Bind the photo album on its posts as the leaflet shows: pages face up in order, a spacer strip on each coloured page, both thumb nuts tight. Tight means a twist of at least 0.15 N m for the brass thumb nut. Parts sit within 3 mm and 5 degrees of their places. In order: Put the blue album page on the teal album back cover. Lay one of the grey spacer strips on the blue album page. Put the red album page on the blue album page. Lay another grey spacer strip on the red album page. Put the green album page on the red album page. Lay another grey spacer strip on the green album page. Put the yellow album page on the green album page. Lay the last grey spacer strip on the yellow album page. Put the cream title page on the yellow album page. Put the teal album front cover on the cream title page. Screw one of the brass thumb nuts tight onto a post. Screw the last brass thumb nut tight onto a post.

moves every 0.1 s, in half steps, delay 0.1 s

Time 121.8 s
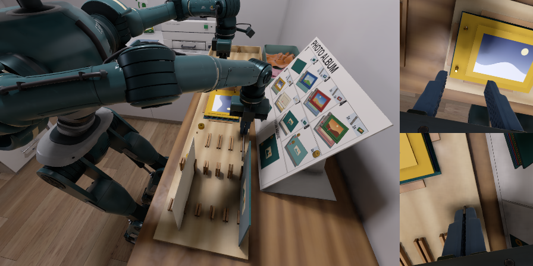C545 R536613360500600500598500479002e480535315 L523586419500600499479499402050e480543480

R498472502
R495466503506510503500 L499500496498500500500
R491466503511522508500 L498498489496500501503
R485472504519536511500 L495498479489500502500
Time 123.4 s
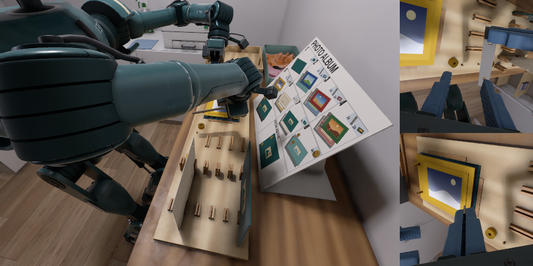C545 R521590367504579562510561422002e472523281 L510580382487579439483438423036e480549479

R489480502518534513500 L488494464481500503500
R493486503513524510500 L492496476488500502500
R496492501507514505500 L494500487494500501500
L499500494
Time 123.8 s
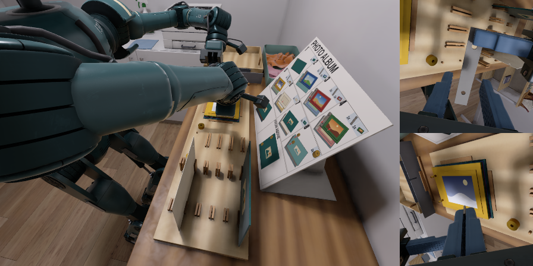C545 R519586368513571569487570430002e468520276 L508579375486571431485429431036e481551479

R500498500500502500500 L500500498498500500500
hold
hold
L497506493
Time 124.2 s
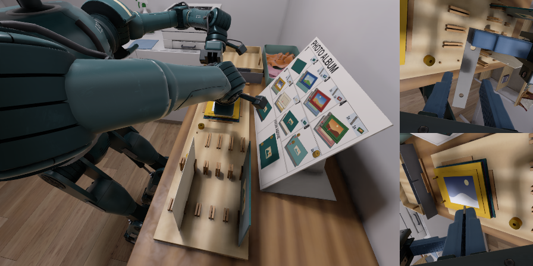C545 R519586368514571569486570430002e467519275 L508579375486570430484428432036e481551479

L496514487
L495520481
L495522479
L495520481
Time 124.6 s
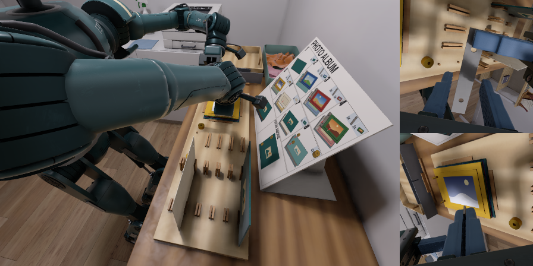C545 R519586368514571569486570430002e467519275 L507582372485570430484428432036e482552478

L496514485500500500474
L497506491
hold
L500500500
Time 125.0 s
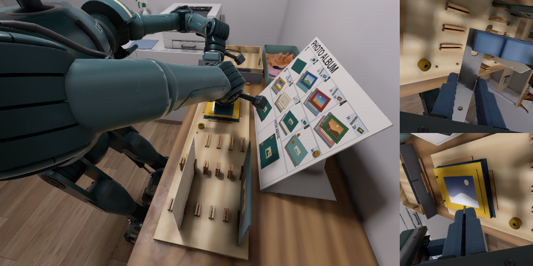C545 R519586368514571569486570430002e467519275 L506585369485570430484429432022e483554476

hold
hold
R500502500500500500514
hold
hold
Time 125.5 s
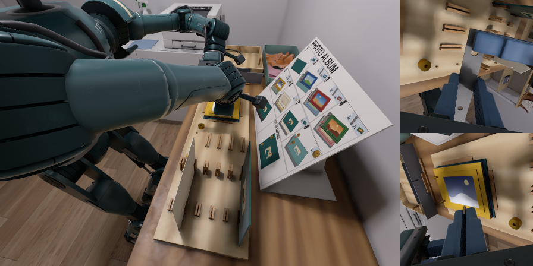C545 R519586368514571569486570430008e467519275 L506585369486570430484429432021e483554476

hold
R500498498
R497488491
R495476479
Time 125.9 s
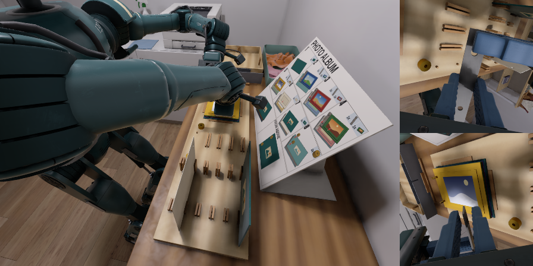C545 R519586368514571569486570430016e467519275 L506585369486570430484428432021e483554476

R487462455501498494500
R478454432504494485500
R471464414507488469500 L505504509506500499500
R464482407509482455500 L511510520512500498500
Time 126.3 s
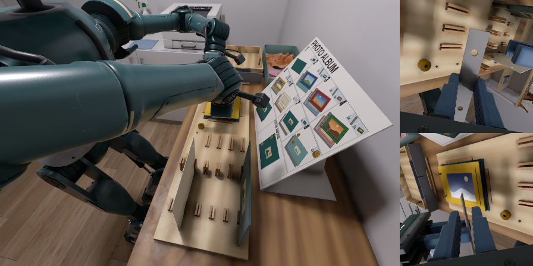C545 R515577357518568571494572431016e460517266 L506585369485570430484429432021e483554476

R461486403511478445500 L520516538523500496500
R460482396511476441500 L526520553532500493500
R456480394511476441500 L531522562536500491500e505476497
R454480392511476441500 L530524566538500492500e505474497
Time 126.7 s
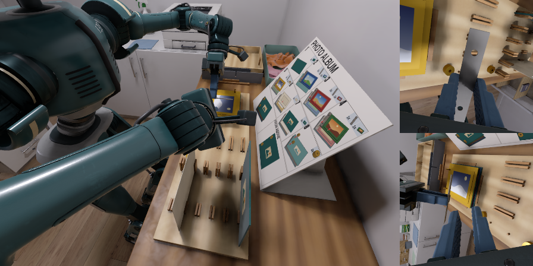C545 R507574336531553579534572439016e439529244 L511588378488582444482443420021e484552476

R452480391511476441500e369572455 L531522570539498494500
R451482389511476441500e379546473 L530520569539498494500
R455488390513476441500 L530520567538500492500
R461496391513476441500 L530524566538500492500
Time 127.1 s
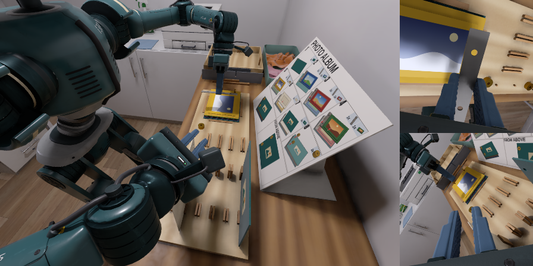C545 R497570312535532588571553453016e412545233 L517593393493595468480468407021e484547475

R463498387513476441500 L530524566538500492500
R461502387513476441500 L528526567535500493500
R461512391513478445500 L526528567527500494500
R465530403510480451500 L523530562517500497500
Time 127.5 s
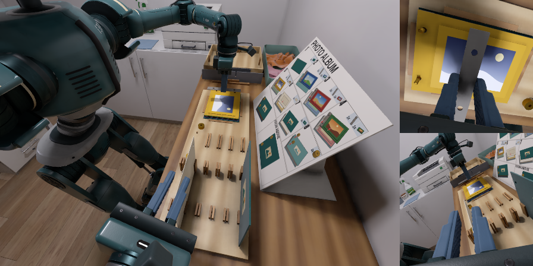C545 R489570289529510595593520470016e400548233 L524598407499600494479493402021e485546474

R480560436508484465500 L514530551
R496584471505490481500 L508524538
R503574496503496492500 L505514521
R501546506
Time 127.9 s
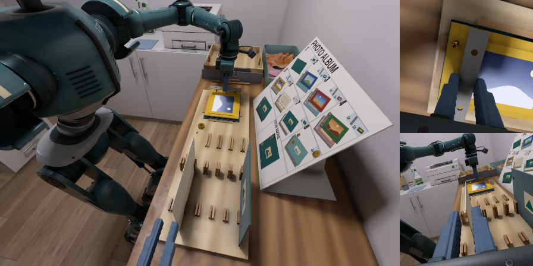C545 R485583277521501598598500479016e404552233 L526604416500600498479498402021e482547477

R499522506 L500500500
hold
hold
hold
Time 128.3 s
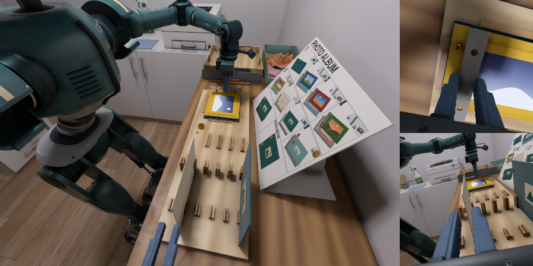C545 R485587278521500598598500479016e406554233 L527604417500600498479498402021e482547478

R501508504 L500502510
R500520512 L501502518
R502530523e518504501 L502502523
R505534531 L505502519
R509532536 L504502513
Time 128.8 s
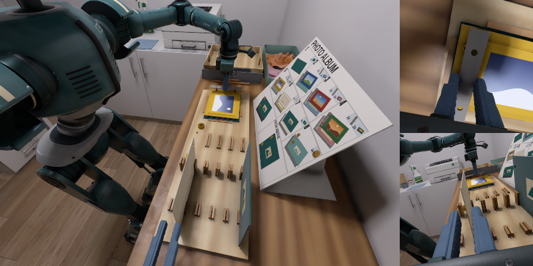C545 R485591281521500598598500479016e408554234 L527604420500600498479498402021e480547480

R506532537 L501504506
R505524533 L500506502
R502516525 L500508500
R502508514
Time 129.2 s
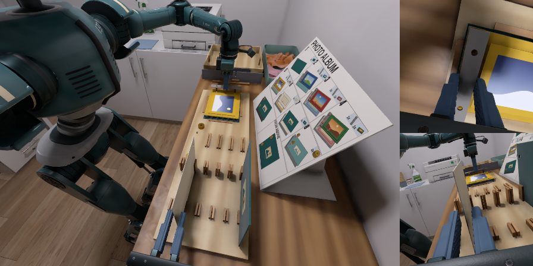C545 R487597288521500598598500479016e411557234 L527605422500600498479498402021e479548480

hold
R500500500
R500500500500498500484
hold
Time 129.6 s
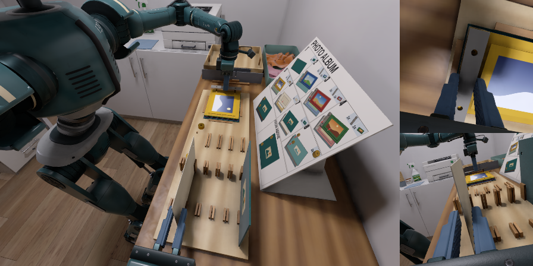C545 R487598290521500598598500479016e412557234 L527606421500600498479498402021e479548480

R500500500500500500500
hold
hold
hold
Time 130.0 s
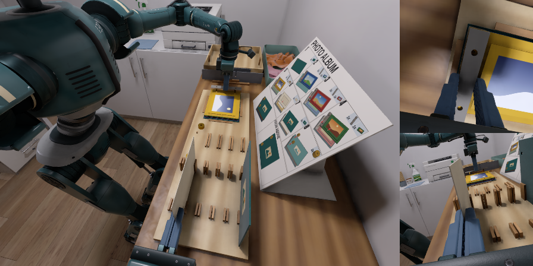C545 R487598290521500598598500479000e412557234 L527606421500600498479498402021e479548480

L500502500
hold
L500506502
L500508502
L500510500
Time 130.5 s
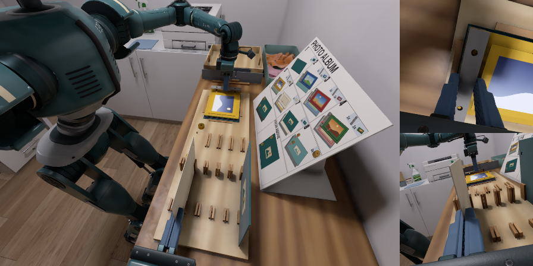C545 R487598290521500598598500479000e412557234 L527606422500600498479498402021e479548480

L500510500
hold
hold
hold
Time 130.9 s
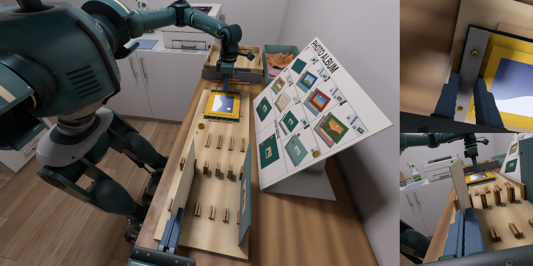C545 R487598290521500598598500479000e412557234 L527608422500600498479498402021e479549480

R500484500 L500502500502502500500
R500466502 L500504502
R502438502 L500506502
R503418505 L500508502500500500515
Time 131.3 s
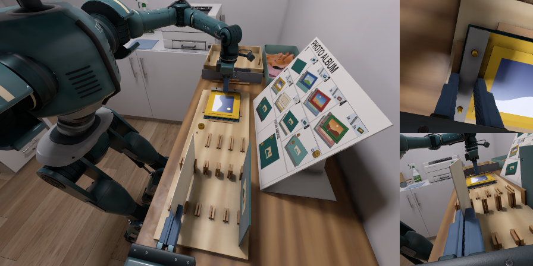C545 R487594290521500598598500479000e411556234 L527609422500600499478499402021e480549480

R508400513 L500506500500500500509
R510390524
R509384536500500502500 L500500500
R509388544501502506500
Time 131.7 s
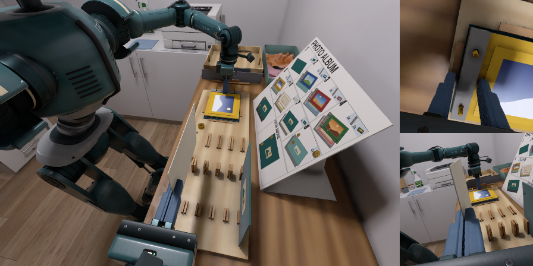C545 R488572294521501598598500479000e405551233 L527609422499600499478499402030e480549480

R516424553502504523500
R525466561502508541500 L500498500
R530494566502510553500e530488501 L500486500e500500502
R530502566501510559500 L498470500498500500503e497488504
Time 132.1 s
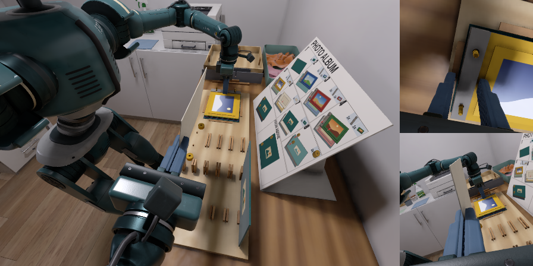C545 R492559306524505597595521475000e406548233 L527609422499600499478499402030e480549480

R532506568501510559500 L494452497
R532508568501512559500 L493436495500500498513
R532506566501512559500 L485424490
R530506566501512559500 L480422485500500500508
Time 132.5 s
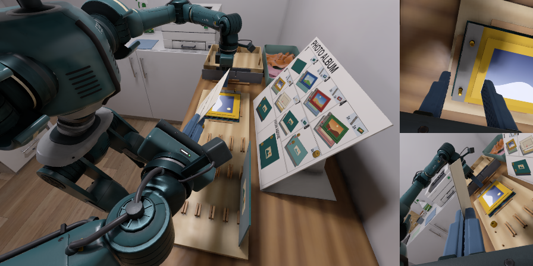C545 R499560320527515595575558469000e415546234 L526598421500600499478499402046e479546481

R530506566501512559500 L484440487
R530508566503512559500e565458522 L489464492
R532506566503512559500 L497484495
R530506567501510557500
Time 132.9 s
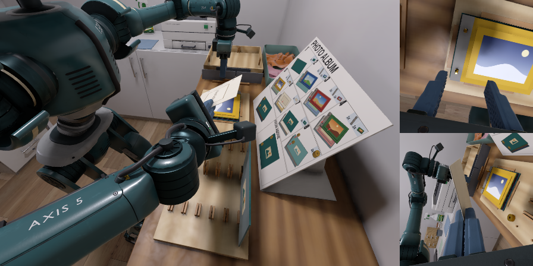C545 R505562334526526593541584465000e429539238 L523587419500600499478499402050e479542480

R530510569499510557500 L500500500
R531516576499510555500
R529534586501508543500
R527554595502506529500
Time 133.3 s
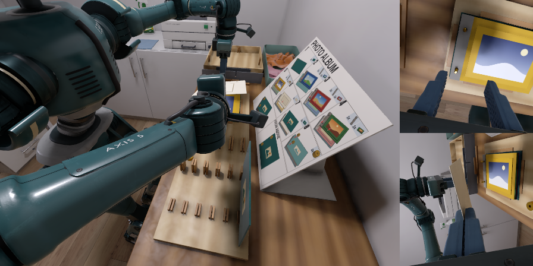C545 R511564350520535592503593464000e445529247 L523586419500600499478499402050e479542480

R526570601500504514500
R524576603
R521576596500500500500
R517570584
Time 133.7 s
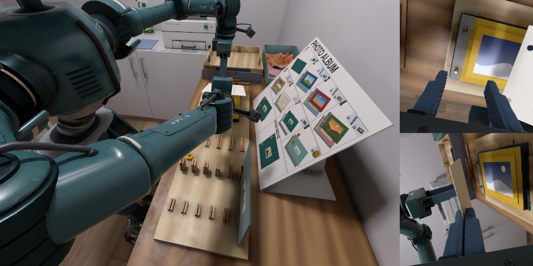C545 R517579371518537591493593464000e462534261 L523587419500600499478499402050e479542480

R513552561
R506534537
R503516517
hold
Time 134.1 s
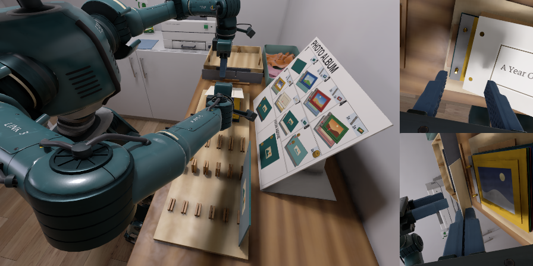C545 R519589383518537591493593464000e471543272 L523587419500600499478499402050e479542480

hold
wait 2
R501502506
R502502514
R501502518
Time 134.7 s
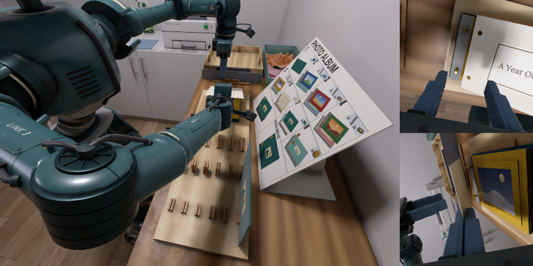C545 R519589383518537591493593464000e471544273 L523587419500600499478499402050e479542480

R501502520502502500500
R499504518
R499506516
R500508512
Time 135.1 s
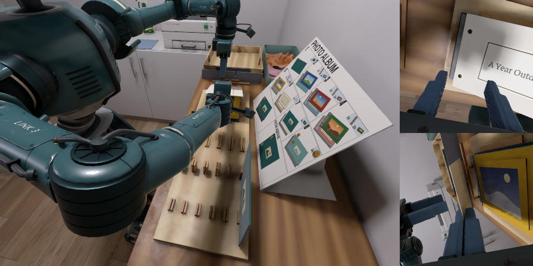C545 R520590387519536591493593465000e473545276 L523587419500600499478499402050e479542480

R499508508
R499506504
hold
R500500500
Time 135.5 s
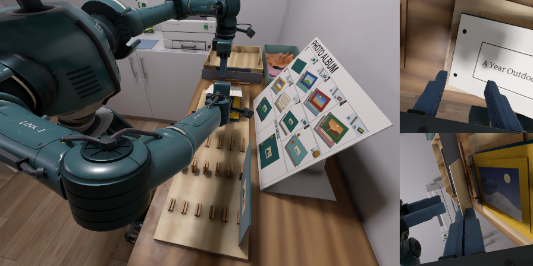C545 R519591389519536591493593465000e473546277 L523587419500600499478499402050e479542480

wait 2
R500502498
R502506498
R502510498
R500512500
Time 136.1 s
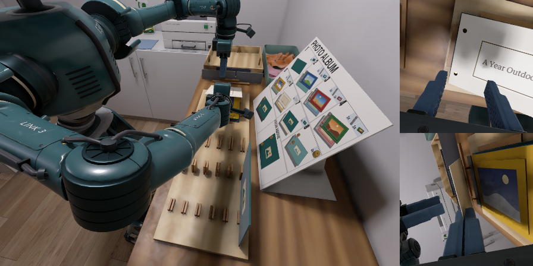C545 R520592389519536591493593465000e473547277 L523587419500600499478499402050e479542480

R500512502
R500512502
R500508500
R500506500
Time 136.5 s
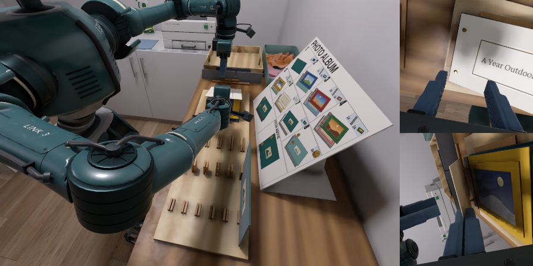C545 R520595389519536592493593465000e473549277 L523587419500600499478499402050e479542480

R502502500498500500500
hold
hold
R500500500500500500524
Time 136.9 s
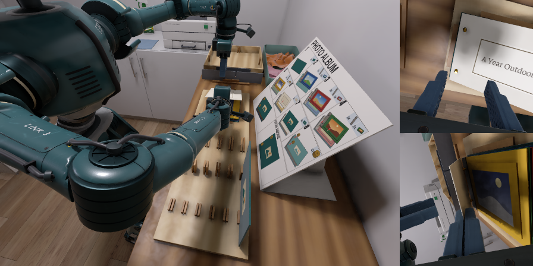C545 R520595389519536591493593464000e474549278 L523587419500600499478499402050e479542480

hold
hold
hold
hold
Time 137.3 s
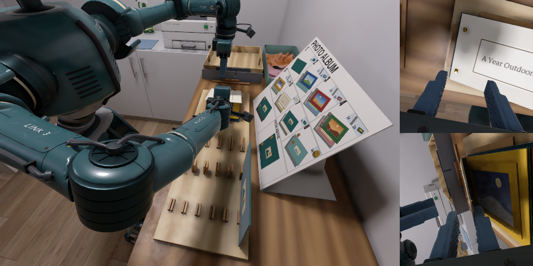C545 R520595389519536591493593464024e474549278 L523587419500600499478499402050e479542480

hold
R500502502498500502514
R499510504487500504500
R501520508475500504526
R503528509467500507500
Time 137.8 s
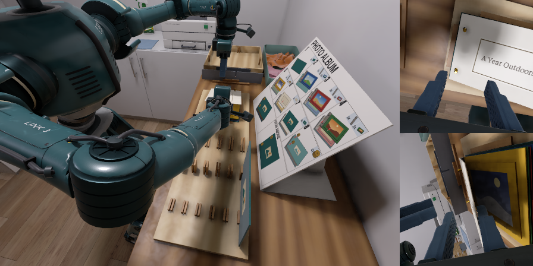C545 R520596389518540590492592461033e474546279 L523587419500600499478499402050e479542480

R502530502467500507500
R499518484475500504500
R495510469483500503500
R493512468485500504500
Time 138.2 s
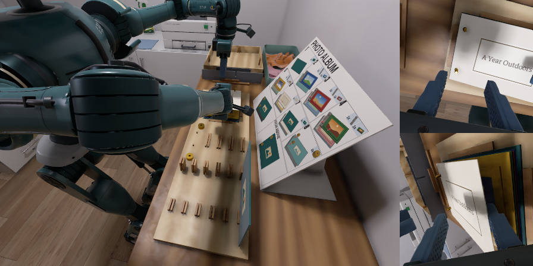C545 R520601389516559579488581442050e477531290 L523587419500600499478499402050e479542480

R494516473483500503500
R494506475
R493486468496500501493
R491462452
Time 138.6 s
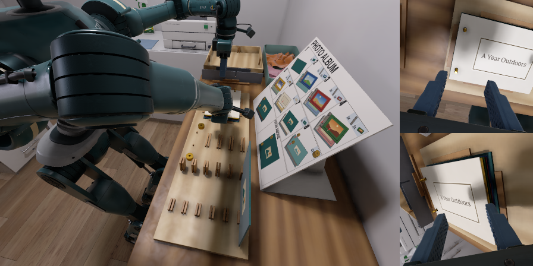C545 R519603383515567573486575435050e475524291 L523587419500600499478499402050e479542480

R488440435500500500489
R483426418500500498500
R478422405501498494493e433442423
R484430394503492482500
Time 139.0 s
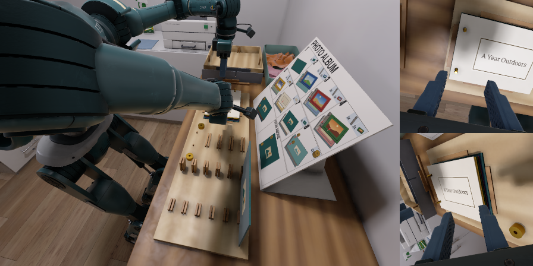C545 R516592370516567573486574435033e468515280 L523587419500600499478499402050e479542480

R495442388505486468497
R508456386507482455500
R516464385509478443497
R514470383510476437500
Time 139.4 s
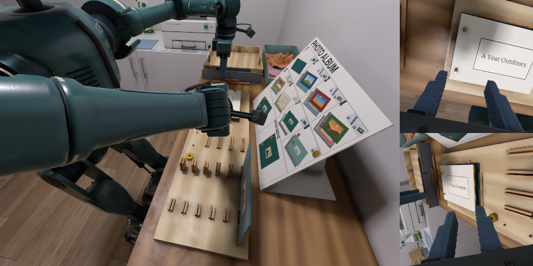C545 R515579347523560577508577437024e451514258 L523587419500600498478499402050e479542480

R511470376512478437496
R509470376512478437500
R509474376510476435500e438576460
R508478374510476435500e455558477
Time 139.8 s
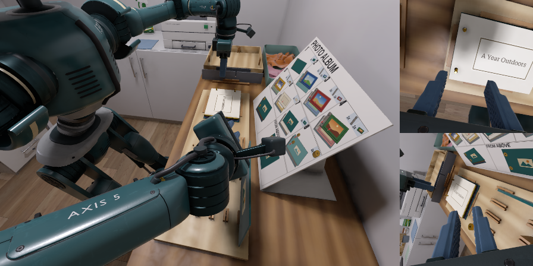C545 R517573321533540585552568448017e434534240 L523587419500600499478499402050e479542480

R504484373510476437500
R496492372510478437500
R491498375510478439503
R491508379511478443500
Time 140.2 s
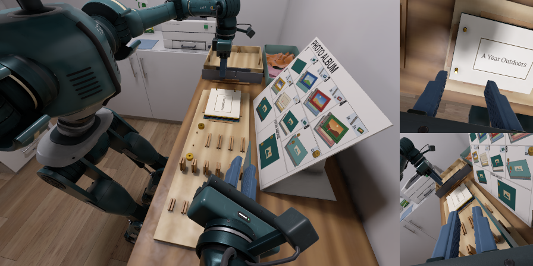C545 R518569294532519593585538463017e426546237 L523587419500600499478499402050e479543480

R495518390510480447496e547534522
R500552425507486459500
R502584464504490474500
R503584492502494488500
